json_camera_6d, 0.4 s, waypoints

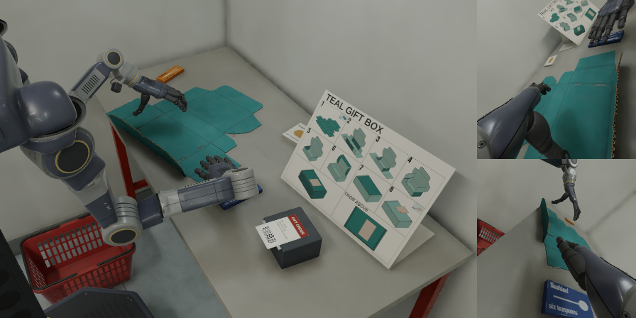R -64 93 1327, -10 57 81, -37 -78 51, 28, tips 55 104 74, 26 141 100, 4 153 102, -17 145 97, -40 123 85. L -258 -149 1517, 11 75 66, -99 9 6, 96, tips 15 35 107, 21 -128 109, 4 -129 109, -13 -129 106, -30 -124 85. Base. Camera 1774, 0 -75 -66
{"right": {"position": [-0.064, 0.093, 1.327], "rotation": [-0.926, 0.249, -0.283, -0.365, -0.782, 0.506], "gripper": 0.028, "thumb": [0.055, 0.104, 0.074], "index": [0.026, 0.141, 0.100], "middle": [0.004, 0.153, 0.102], "ring": [-0.017, 0.145, 0.097], "little": [-0.040, 0.123, 0.085]}, "left": {"position": [-0.258, -0.149, 1.517], "rotation": [0.020, 0.658, -0.753, -0.994, 0.095, 0.056], "gripper": 0.096, "thumb": [0.015, 0.035, 0.107], "index": [0.021, -0.128, 0.109], "middle": [0.004, -0.129, 0.109], "ring": [-0.013, -0.129, 0.106], "little": [-0.030, -0.124, 0.085]}, "base": [0.000, 0.000, 0.000]}

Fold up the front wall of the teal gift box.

{"right": {"position": [-0.064, 0.093, 1.327], "rotation": [-0.926, 0.249, -0.283, -0.365, -0.782, 0.506], "gripper": 0.028, "thumb": [0.055, 0.104, 0.074], "index": [0.027, 0.143, 0.097], "middle": [0.004, 0.153, 0.102], "ring": [-0.018, 0.145, 0.097], "little": [-0.040, 0.123, 0.085]}, "left": {"position": [-0.276, -0.142, 1.504], "rotation": [0.181, 0.655, -0.734, -0.975, 0.217, -0.047], "gripper": 0.096, "thumb": [0.015, 0.021, 0.117], "index": [0.021, -0.106, 0.123], "middle": [0.004, -0.108, 0.124], "ring": [-0.013, -0.107, 0.121], "little": [-0.028, -0.106, 0.102]}, "base": [0.000, 0.000, 0.000]}
